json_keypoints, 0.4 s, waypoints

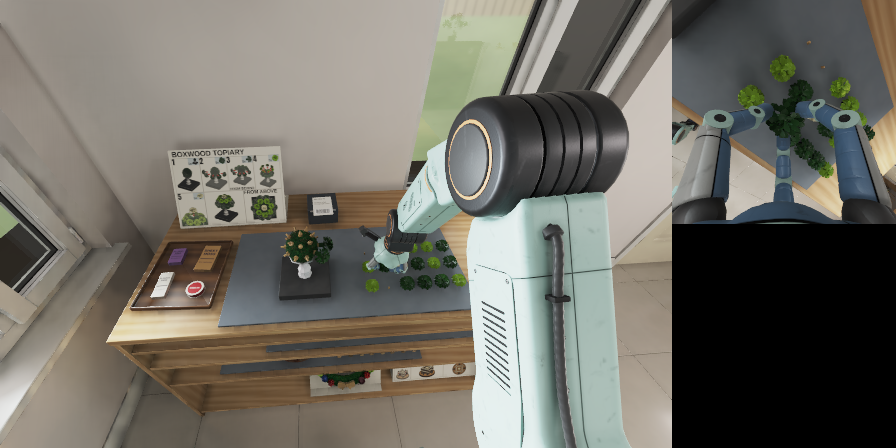R 494 -131 899, 36 -10 -93, 8 -99 14, 32, tips 0 -22 145, 21 11 146, -23 13 146. Base. Head -20 42. Camera 52 181 1526, 70 -25 -67, -34 -94 0
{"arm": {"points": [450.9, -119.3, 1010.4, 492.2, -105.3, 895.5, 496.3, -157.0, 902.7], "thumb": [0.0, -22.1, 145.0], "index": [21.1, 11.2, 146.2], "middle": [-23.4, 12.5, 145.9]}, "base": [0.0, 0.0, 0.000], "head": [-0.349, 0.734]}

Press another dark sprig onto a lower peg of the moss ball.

{"arm": {"points": [428.2, -82.6, 1003.6, 500.6, -82.7, 906.0, 499.0, -119.9, 912.2], "thumb": [0.0, 1.3, 132.9], "index": [-11.9, -3.8, 125.2], "middle": [9.3, -5.2, 125.1]}, "base": [0.2, 0.3, 0.001], "head": [-0.346, 0.735]}
